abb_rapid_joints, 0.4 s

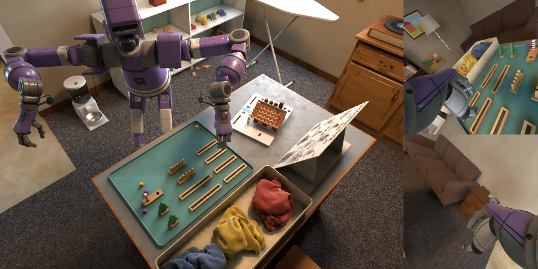R joints 140 86 -105 127 -119 79 -112, 458 -367 1002, 0 0 -100, 90 -43 0, 34, tips 15 22 125, 24 71 126, 6 71 125, -10 40 66. L joints 50 102 -29 122 66 -48 51, 460 400 974, 6 -2 -100, -98 -17 -6, 27, tips 15 -26 124, 24 -68 125, 7 -67 125, -10 -41 66. Torso joints 399. Base. Camera 1143 317 1816, -65 1 -76, 1 100 -1
T_ROB_R: MoveAbsJ [140.3,86.0,-105.0,126.8,-118.8,79.4,-112.0], vmax, fine, tool0;
T_ROB_R: g_MoveTo 33.5;
T_ROB_R: Set_thumb [15.2,22.2,124.9];
T_ROB_R: Set_index [23.7,70.6,125.9];
T_ROB_R: Set_middle [6.1,70.9,125.5];
T_ROB_R: Set_ring [-9.8,40.3,66.2];
T_ROB_L: MoveAbsJ [50.1,101.6,-28.6,122.0,66.2,-47.6,50.9], vmax, fine, tool0;
T_ROB_L: g_MoveTo 26.7;
T_ROB_L: Set_thumb [14.9,-25.8,124.1];
T_ROB_L: Set_index [23.8,-67.7,125.2];
T_ROB_L: Set_middle [6.8,-67.4,124.8];
T_ROB_L: Set_ring [-9.8,-40.6,65.6];
Set_torso [399.1];
Set_base [0.0,0.0,0.0];

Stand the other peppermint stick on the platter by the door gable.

T_ROB_R: MoveAbsJ [140.3,86.1,-104.9,126.7,-118.7,79.4,-112.1], vmax, fine, tool0;
T_ROB_R: g_MoveTo 33.7;
T_ROB_R: Set_thumb [15.3,22.2,124.9];
T_ROB_R: Set_index [23.7,70.7,125.9];
T_ROB_R: Set_middle [6.0,70.8,125.5];
T_ROB_R: Set_ring [-9.8,40.3,65.5];
T_ROB_L: MoveAbsJ [64.4,67.4,-26.5,121.0,48.5,-82.8,51.6], vmax, fine, tool0;
T_ROB_L: g_MoveTo 27.0;
T_ROB_L: Set_thumb [15.1,-26.5,124.1];
T_ROB_L: Set_index [23.7,-66.8,125.2];
T_ROB_L: Set_middle [6.8,-67.5,124.8];
T_ROB_L: Set_ring [-9.9,-40.6,65.7];
Set_base [-0.1,0.1,0.0];
